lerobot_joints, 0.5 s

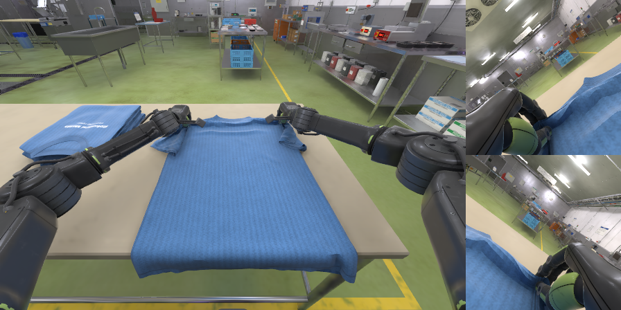R joints 93 28 -105 61 -147 32 -105, 778 -205 826, 52 0 -85, 85 0 52, 0, tips 16 46 121, 23 59 126, 4 57 125, -13 52 122, -28 54 110. L joints 78 31 -76 70 24 -45 60, 752 185 825, 52 0 -86, -86 0 -52, 0, tips 17 -46 121, 19 -62 126, 5 -57 125, -12 -53 122, -28 -56 109. Torso joints 223. Base. Head 0 40. Camera 108 0 1202, 76 0 -64, 0 -100 0
{"right_j1.pos": 93.0, "right_j2.pos": 28.5, "right_j3.pos": -105.2, "right_j4.pos": 60.9, "right_j5.pos": -146.9, "right_j6.pos": 31.6, "right_j7.pos": -105.1, "right_grip.pos": 0, "right_thumb_x.pos": 16.4, "right_thumb_y.pos": 46.4, "right_thumb_z.pos": 121.3, "right_index_x.pos": 22.7, "right_index_y.pos": 59.0, "right_index_z.pos": 126.1, "right_middle_x.pos": 3.9, "right_middle_y.pos": 57.2, "right_middle_z.pos": 124.8, "right_ring_x.pos": -12.5, "right_ring_y.pos": 51.8, "right_ring_z.pos": 121.7, "right_little_x.pos": -28.0, "right_little_y.pos": 53.8, "right_little_z.pos": 109.5, "left_j1.pos": 77.8, "left_j2.pos": 30.7, "left_j3.pos": -76.1, "left_j4.pos": 70.4, "left_j5.pos": 23.5, "left_j6.pos": -45.0, "left_j7.pos": 60.3, "left_grip.pos": 0, "left_thumb_x.pos": 17.3, "left_thumb_y.pos": -46.3, "left_thumb_z.pos": 121.3, "left_index_x.pos": 19.4, "left_index_y.pos": -62.1, "left_index_z.pos": 125.8, "left_middle_x.pos": 4.7, "left_middle_y.pos": -57.1, "left_middle_z.pos": 124.7, "left_ring_x.pos": -12.3, "left_ring_y.pos": -53.5, "left_ring_z.pos": 121.7, "left_little_x.pos": -28.0, "left_little_y.pos": -55.7, "left_little_z.pos": 109.4, "t1.pos": 222.9, "forward.pos": 0.0, "left.pos": 0.0, "turn_left.pos": 0.0, "pan.pos": -0.1, "tilt.pos": 40.0}

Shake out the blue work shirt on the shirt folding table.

{"right_j1.pos": 90.9, "right_j2.pos": 19.0, "right_j3.pos": -107.8, "right_j4.pos": 38.6, "right_j5.pos": -135.9, "right_j6.pos": 20.2, "right_j7.pos": -115.5, "right_grip.pos": 0, "right_thumb_x.pos": 18.6, "right_thumb_y.pos": 69.1, "right_thumb_z.pos": 108.9, "right_index_x.pos": 20.0, "right_index_y.pos": 40.1, "right_index_z.pos": 118.4, "right_middle_x.pos": 4.1, "right_middle_y.pos": 50.2, "right_middle_z.pos": 121.7, "right_ring_x.pos": -12.5, "right_ring_y.pos": 52.3, "right_ring_z.pos": 121.8, "right_little_x.pos": -27.9, "right_little_y.pos": 54.3, "right_little_z.pos": 109.5, "left_j1.pos": 79.6, "left_j2.pos": 19.6, "left_j3.pos": -75.8, "left_j4.pos": 48.3, "left_j5.pos": 25.8, "left_j6.pos": -33.8, "left_j7.pos": 54.2, "left_grip.pos": 0, "left_thumb_x.pos": 18.9, "left_thumb_y.pos": -67.9, "left_thumb_z.pos": 110.1, "left_index_x.pos": 19.6, "left_index_y.pos": -42.7, "left_index_z.pos": 118.2, "left_middle_x.pos": 4.4, "left_middle_y.pos": -51.1, "left_middle_z.pos": 122.0, "left_ring_x.pos": -12.3, "left_ring_y.pos": -54.3, "left_ring_z.pos": 121.7, "left_little_x.pos": -28.0, "left_little_y.pos": -55.7, "left_little_z.pos": 109.4, "t1.pos": 222.9, "forward.pos": 0.0, "left.pos": 0.0, "turn_left.pos": 0.0, "pan.pos": -0.1, "tilt.pos": 40.0}
